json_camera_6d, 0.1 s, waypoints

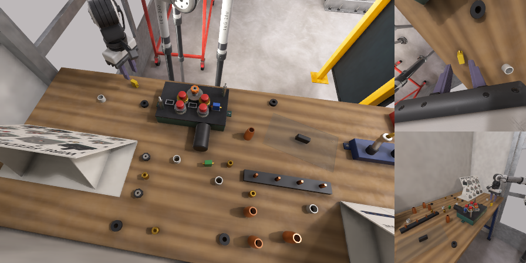R -257 -225 707, 0 45 89, -50 77 -39, 34. Base. Camera 609, 0 -44 -90
{"arm": {"position": [-0.257, -0.225, 0.707], "rotation": [0.865, 0.450, -0.223, -0.502, 0.771, -0.392], "gripper": 0.034}, "base": [0.000, 0.000, 0.000]}

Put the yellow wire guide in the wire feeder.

{"arm": {"position": [-0.257, -0.214, 0.724], "rotation": [0.865, 0.450, -0.222, -0.502, 0.771, -0.392], "gripper": 0.034}, "base": [0.000, -0.001, 0.000]}
